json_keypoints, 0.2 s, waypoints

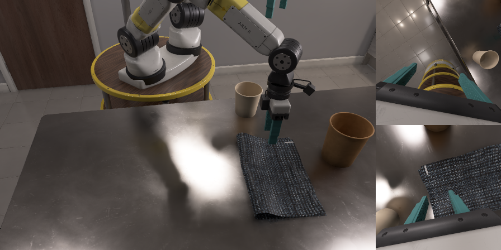R 682 -207 955, 4 -2 -100, 59 -81 3, 54. L 489 161 1195, 0 0 -100, 0 -100 0, 110. Camera 892 -911 1577, -46 61 -65, 80 60 -1
{"right": {"points": [678.1, -204.7, 1074.7, 660.8, -176.7, 953.5, 704.1, -236.5, 956.0]}, "left": {"points": [489.6, 161.3, 1315.0, 489.4, 96.4, 1195.0, 489.4, 226.4, 1195.1]}}

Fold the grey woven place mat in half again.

{"right": {"points": [673.8, -200.7, 1055.9, 651.6, -174.8, 935.0, 700.0, -230.6, 936.8]}, "left": {"points": [489.3, 161.1, 1315.1, 489.2, 96.2, 1195.1, 489.2, 226.2, 1195.2]}}
